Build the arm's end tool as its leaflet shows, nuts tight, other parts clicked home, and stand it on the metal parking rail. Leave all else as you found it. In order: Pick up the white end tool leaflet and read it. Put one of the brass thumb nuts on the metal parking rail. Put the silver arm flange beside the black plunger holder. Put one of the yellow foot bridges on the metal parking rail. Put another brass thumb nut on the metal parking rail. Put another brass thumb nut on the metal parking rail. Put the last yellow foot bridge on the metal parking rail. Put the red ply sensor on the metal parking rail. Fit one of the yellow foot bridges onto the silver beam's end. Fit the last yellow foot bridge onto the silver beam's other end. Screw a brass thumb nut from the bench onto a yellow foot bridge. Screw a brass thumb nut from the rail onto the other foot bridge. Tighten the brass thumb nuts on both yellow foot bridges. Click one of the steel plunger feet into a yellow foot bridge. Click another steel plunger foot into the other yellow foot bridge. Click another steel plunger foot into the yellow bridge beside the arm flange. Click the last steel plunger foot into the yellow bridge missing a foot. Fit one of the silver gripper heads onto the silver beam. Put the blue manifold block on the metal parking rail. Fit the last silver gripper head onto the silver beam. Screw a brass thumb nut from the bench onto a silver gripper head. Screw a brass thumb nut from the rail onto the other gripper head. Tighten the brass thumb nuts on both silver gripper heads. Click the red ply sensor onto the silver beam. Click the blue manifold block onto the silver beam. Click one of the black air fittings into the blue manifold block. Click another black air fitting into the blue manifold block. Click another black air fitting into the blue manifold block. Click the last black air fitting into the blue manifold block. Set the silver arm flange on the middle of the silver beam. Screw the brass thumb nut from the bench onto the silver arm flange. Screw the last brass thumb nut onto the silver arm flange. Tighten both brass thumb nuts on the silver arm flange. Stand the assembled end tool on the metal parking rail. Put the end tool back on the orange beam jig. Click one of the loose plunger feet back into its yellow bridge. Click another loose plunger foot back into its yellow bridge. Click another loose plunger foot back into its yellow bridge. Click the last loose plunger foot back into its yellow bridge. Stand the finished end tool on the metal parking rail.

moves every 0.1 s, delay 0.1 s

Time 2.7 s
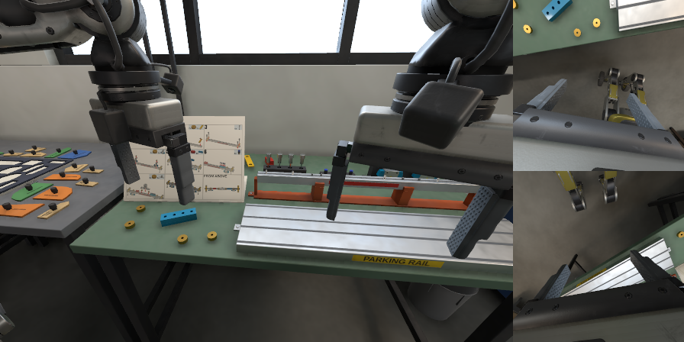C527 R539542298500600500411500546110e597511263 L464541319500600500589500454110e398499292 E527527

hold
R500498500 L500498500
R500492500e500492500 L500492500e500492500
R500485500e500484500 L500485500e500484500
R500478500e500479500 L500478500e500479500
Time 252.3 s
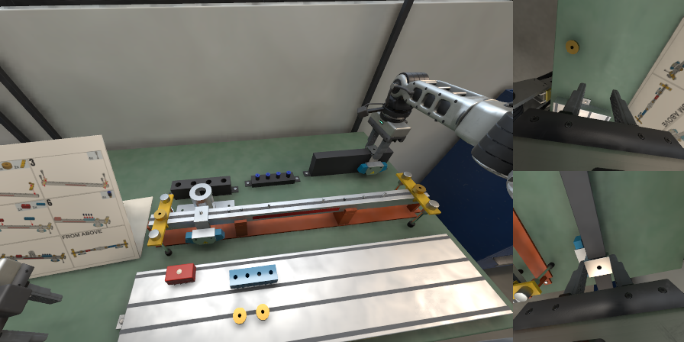C546 R597609379500600500488500599041e594544308 L409611266511599503475500597046e377536204 E493546

L482518459500490500500
L487512471500493500500
L492507484
L497503493500499500500
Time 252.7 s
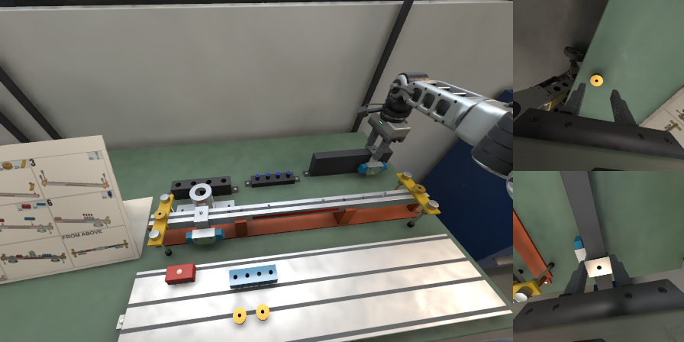C546 R596609379500600500488500599041e594544308 L403617252511599505463500593046e388533184 E493546

hold
hold
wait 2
R500496500 L500503501
R500491500 L500508501
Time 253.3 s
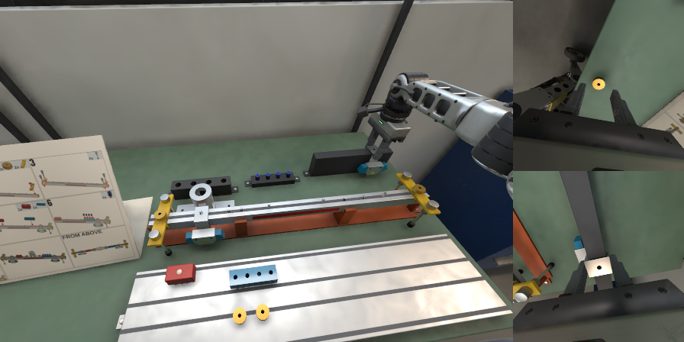C546 R596609379500600500488500599041e594544308 L402618250511599505463500593046e389532182 E493546

R500483500 L500513500
R499476499 L500516499
R499468494 L501515500
R498463488 L500513500
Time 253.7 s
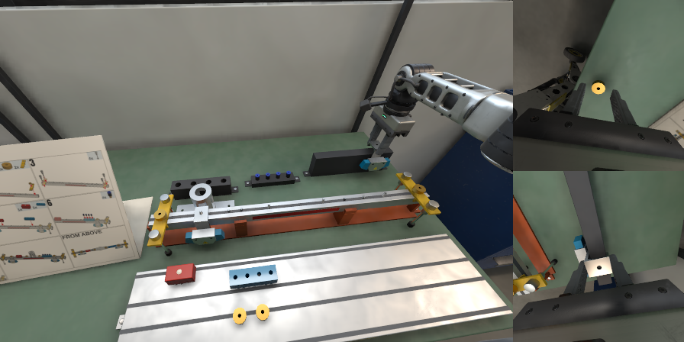C546 R596602379500600500488500599041e595541307 L402623250511599505463500593046e387533185 E493546

R496458480 L500508500e494498508
R494456472 L500504500e495496506
R492462463 Le497497503
R490473455 L500500500500500500460
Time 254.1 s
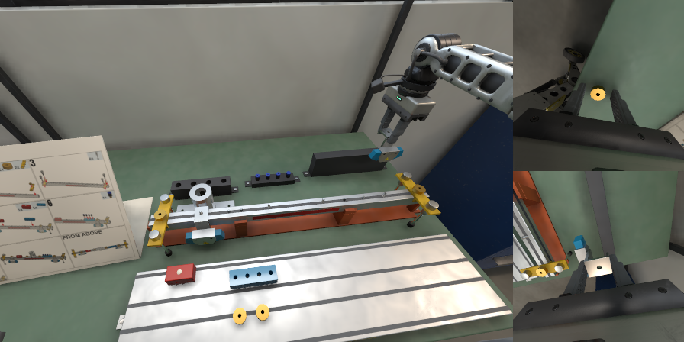C546 R595585371500600501488499599041e606535300 L402627250511599505463500593046e385532188 E493546

R488486447 L500500500500500500460
R487496443 L500500500500500500469
R487504444
R488511448
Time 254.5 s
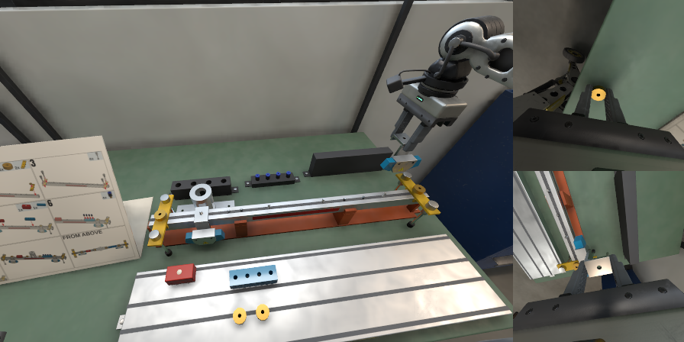C546 R590578350501600501488499599041e619533284 L402627250511599505463500593023e384532189 E493546

R491519460
R494525474499499500500
R497527487
R499526495
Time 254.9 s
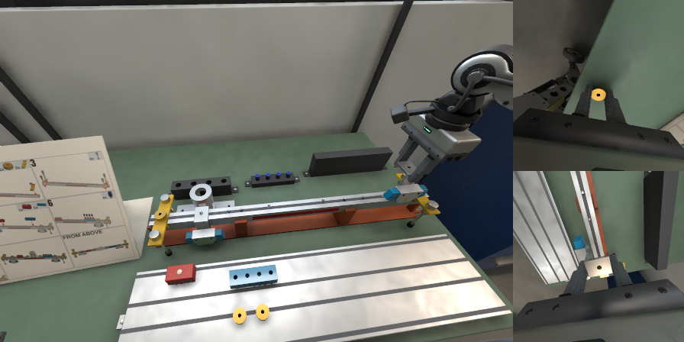C546 R587584334500600501488499599041e626534272 L402627250511599505463500593023e384532189 E493546

R499524499
R500521500
R500515500
R500509500
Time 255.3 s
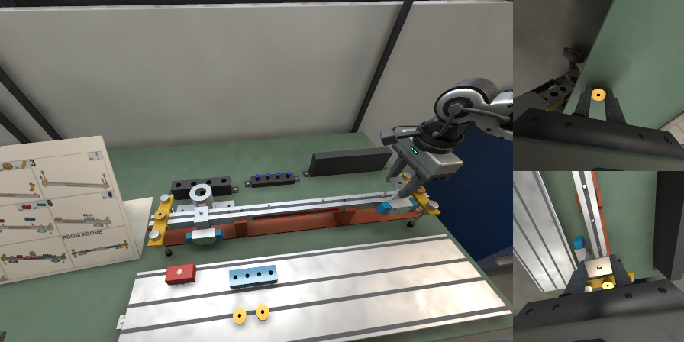C546 R586595331500600500487500599041e626536271 L402627250511599505463500593023e384532189 E493546

R500504500
hold
hold
L500496501
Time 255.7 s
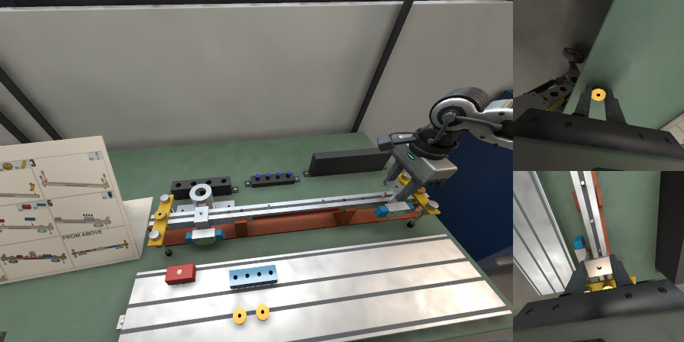C546 R586599332500600500487500599041e626537271 L402627250511599505463500593023e384532189 E493546

L501490504500501500500
L505483514500504500500
L509478527500508500500
L514475541500513500500
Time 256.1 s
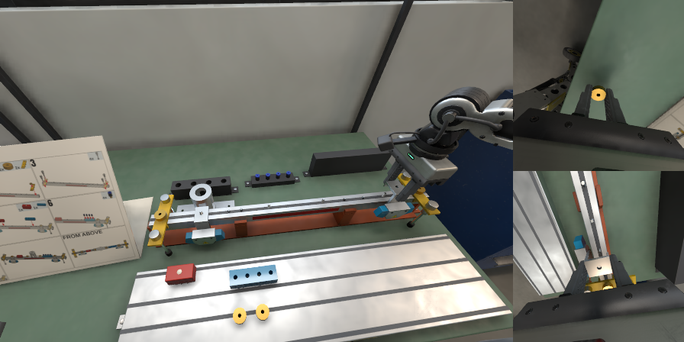C546 R586598332500600500487500599041e626537272 L404622254511599504466500594023e384532189 E493546

L518475550500515500500e476509552
L523475554500513500500e477508562
R499500500 L527476553500510500500
R497502500 L532478551500504499500
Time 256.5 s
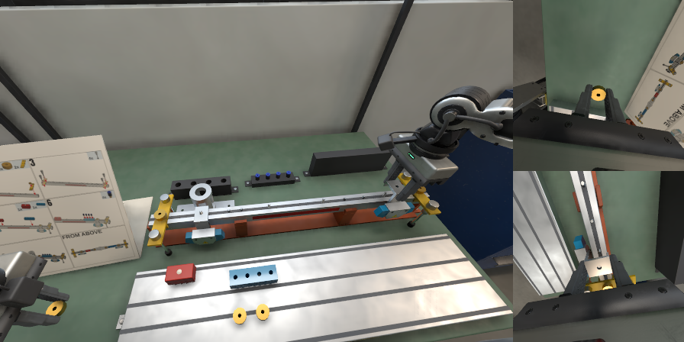C546 R586598332500600500487500599041e626536271 L412611275511599502485500599023e375534210 E493546

R495504501 L536479549500498499500
R493507501500501500500 L540479548500488500500
R492509501 L542480546501480500500
R494508500e499502503 L543480545501473500500e516488564
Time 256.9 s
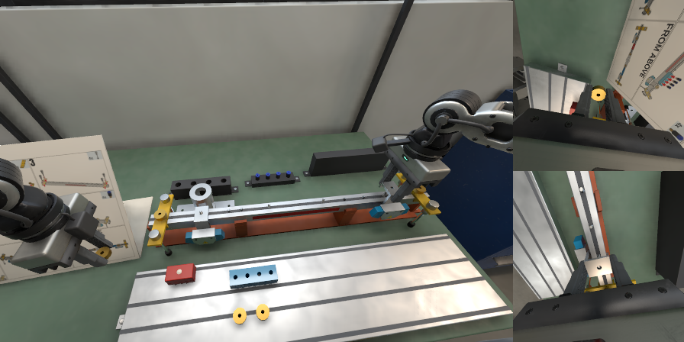C546 R584600332500600500488500599041e625537273 L428602296511599502476501597023e372533240 E493546

R497506500499500501500e499498503 L544480543501469500500e523486562
R499505500 L547482538500469500500e527488558
R500506501500500500500 L550486531500471499500e533492554
R500508500 L553492521501474499500e535493548
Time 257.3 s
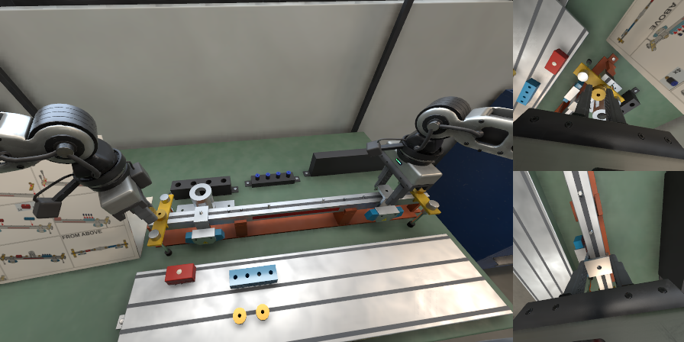C546 R582604332500600500488500599041e624537274 L447594314509599507438500578023e382528267 E493546

R500508500 L553497512501477500500e537495543
R500507500 L542499505501483500500e532498532
R500504500 L528500502500490500500e520499519
R500501500 L513500501500495499500e509500508
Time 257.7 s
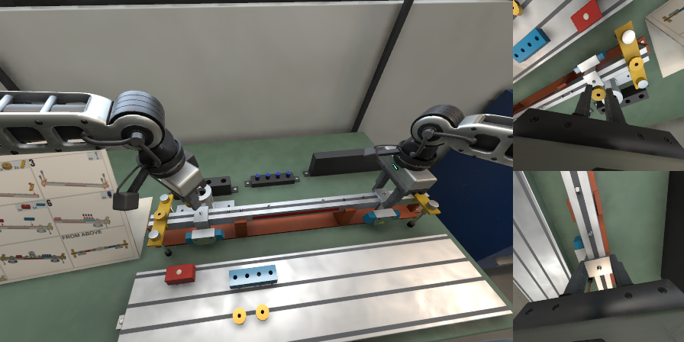C546 R582607332500600500488500599041e624538275 L467592318506599510418499557023e396526286 E493546

Le503498502
hold
hold
R500501500500500500515
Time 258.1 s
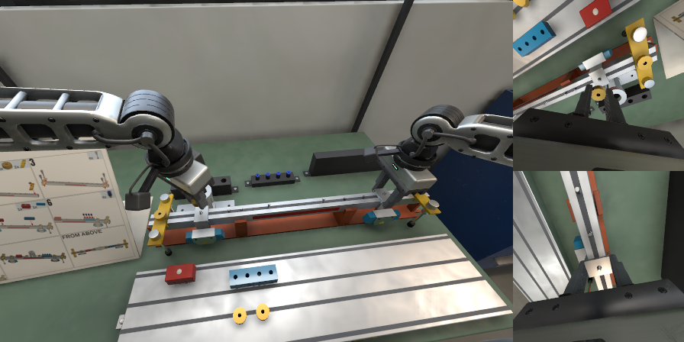C546 R583607332500600500488500599041e624538275 L469592319507599510416500554023e399525288 E493546

hold
hold
hold
R500499500
R500496500
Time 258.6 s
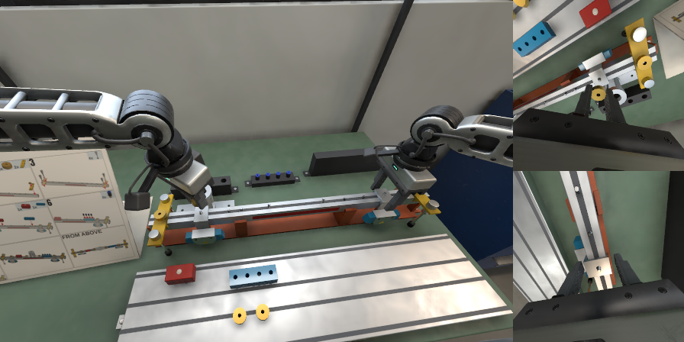C546 R583607332500600500488500599056e624538275 L469592319507599510416500554023e399525288 E493546

R499492500
R497486499
R494481498
R483483494500498500500
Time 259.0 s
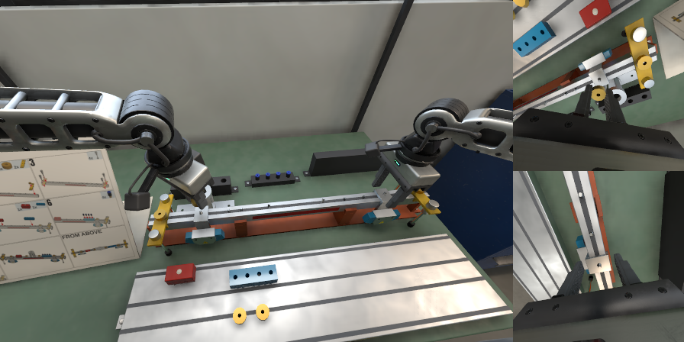C546 R582603332500600500488500599056e624537275 L469592319507599510416500554023e399525288 E493546

R469488490500495500490
R456494487500494500500
R447498484500493500500
R443500481500492500500
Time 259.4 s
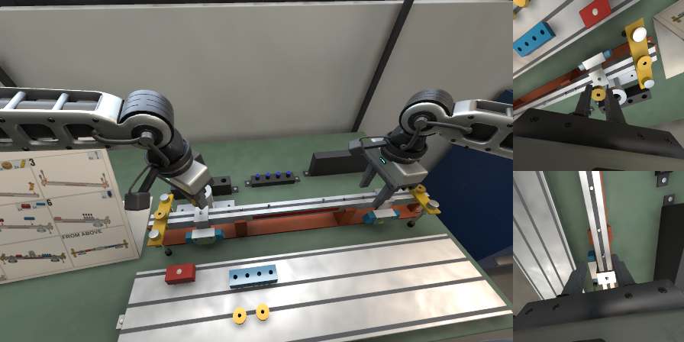C546 R567598327500600500482500598046e622537279 L469592319507599510416500554023e399525288 E493546

R444500479500492500500e477504533
R446500475500492500500
R448500470499492500500 L500500500
R451500466499492500500
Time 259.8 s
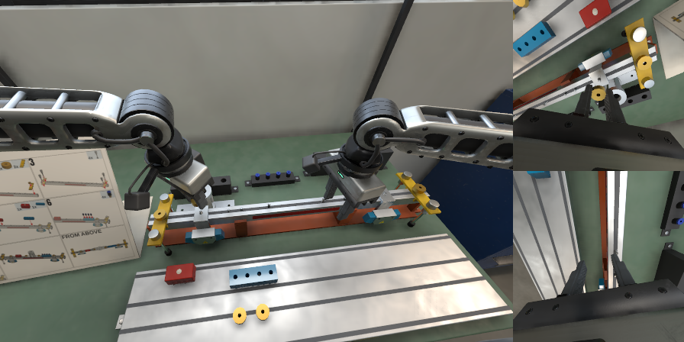C546 R543598317501600501470499595046e613540292 L469592319507599510416500554023e399525288 E493546

R453500463500492501500
R456500460500492501500
R459500457500492500500
R463500453500492500500
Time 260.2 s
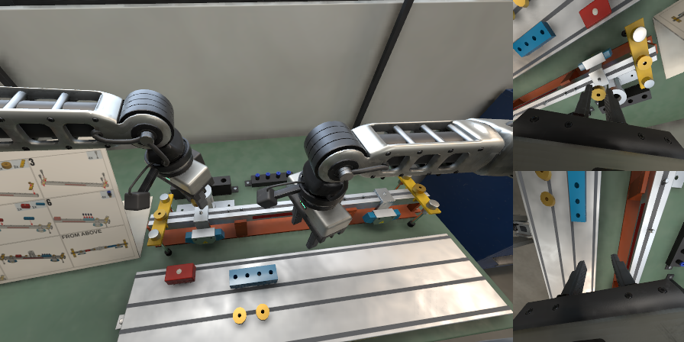C546 R524598301500600501459500591046e598544305 L469592319507599510416500554023e399525288 E493546

R466501451499492501500
R470504452499492500500
R472508456500492500500
R479518467500492500500
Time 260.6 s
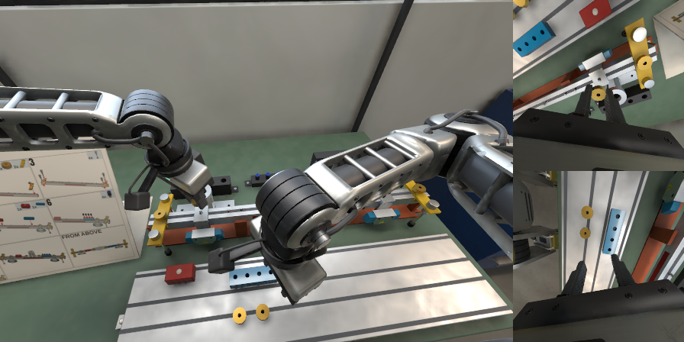C546 R510599281501600500448500585046e576549314 L469592319507599510416500554023e399525288 E493546

R487526479499493501500
R494526490499495501500
R498521497500496500500
R500512500
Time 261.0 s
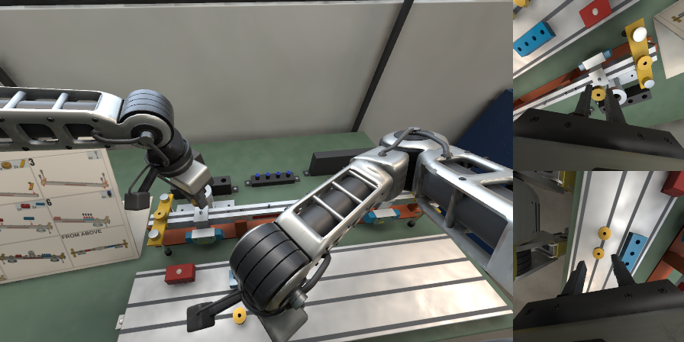C546 R505609273500600500441500580046e563556314 L469592319507599510416500554023e399525288 E493546

hold
hold
hold
R499503500
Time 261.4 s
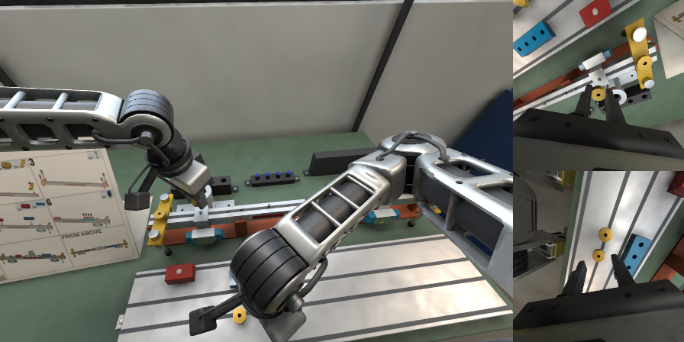C546 R505611273500600500440500580046e564558314 L469592319507599510416500554023e399525288 E493546

R499507500
R500513500
R500516500
R500516500
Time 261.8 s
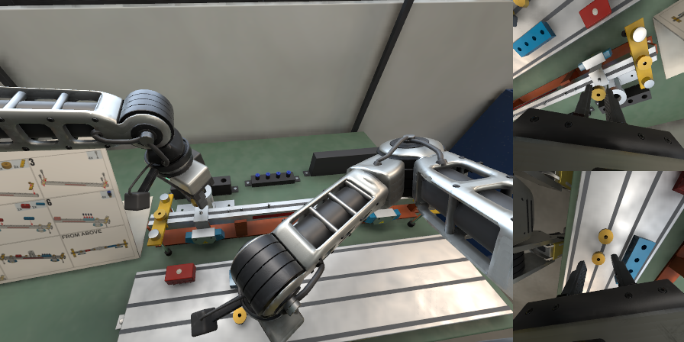C546 R505615273500600500440500580046e564559313 L469592319507599510416500554023e399525288 E493546

R500513500
R500508500
R500504500
hold
